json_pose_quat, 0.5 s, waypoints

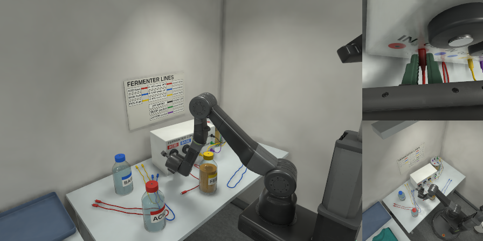R 658 33 832, 57 -62 -54, -9 -70 70, 12. Base. Camera -233 806 1537, 70 -63 -33, -68 -73 -3
{"arm": {"position": [0.658, 0.033, 0.832], "rotation": [0.378, 0.876, 0.072, 0.292], "gripper": 0.012}, "base": [0.000, 0.000, 0.000]}

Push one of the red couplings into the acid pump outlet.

{"arm": {"position": [0.668, 0.032, 0.832], "rotation": [0.376, 0.874, 0.075, 0.298], "gripper": 0.000}}
